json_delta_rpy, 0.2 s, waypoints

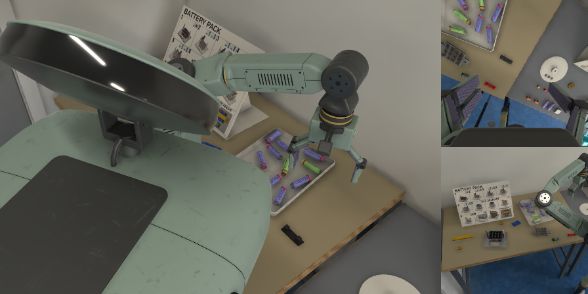R 519 -213 252, 0 0 -100, 0 -100 0, 120. Base. Camera -191 -277 925, 69 29 -67, 40 -92 0

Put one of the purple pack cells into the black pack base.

{"arm": {"position": {"x": 90.9, "y": 15.4, "z": -44.3}, "rotation": {"roll": -3.6, "pitch": -3.5, "yaw": 21.0}, "grip": 0.50}, "base": {"forward": 0.0, "left": -0.4, "turn_left": 0.0}}
